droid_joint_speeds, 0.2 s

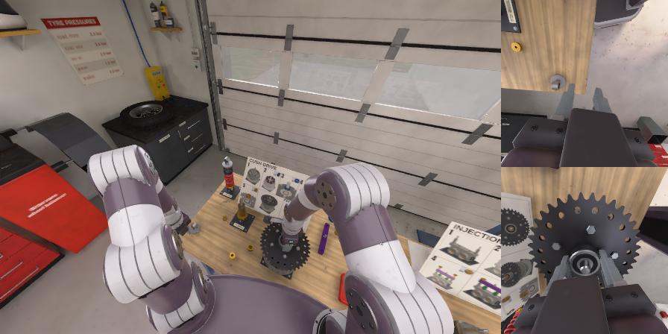R joints -24 17 33 113 1 17 107, 336 -65 177, -1 0 -100, -99 -11 1, 54. L joints 40 9 42 115 0 14 -150, 267 363 175, 0 0 -100, -94 34 0, 37. Torso joints 780. Base. Camera 22 16 880, 71 15 -69, 21 -98 0

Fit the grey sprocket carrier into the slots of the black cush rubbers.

[0.02, 0.12, 0.07, -0.06, 0.01, -0.13, -0.03, 0.60, -0.01, 0.00, 0.00, 0.00, -0.01, 0.00, 0.01, 0.61, 0.000, 0.000, 0.000, 0.00]
